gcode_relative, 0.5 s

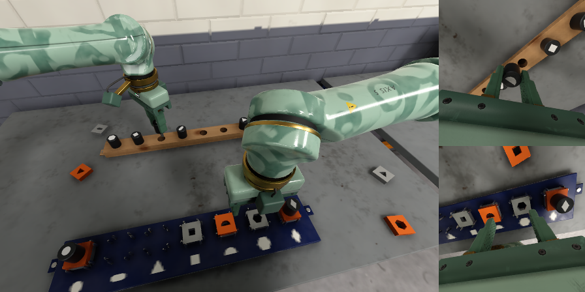R 317 -64 98, 1 1 -100, 19 -98 -1, 60. L 544 170 107, 0 0 -100, 68 74 0, 29. Base. Head 0 49. Camera 174 1 441, 66 0 -75, 0 -100 0

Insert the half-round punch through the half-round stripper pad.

T1 G91 G1 X16.7 Y-110.5 Z9.7 A-0.3 B-0.2 C-2.0 S59.5
T2 G91 G1 X-73.8 Y-55.3 Z22.2 A-0.2 B-0.1 C-30.5 S21.5
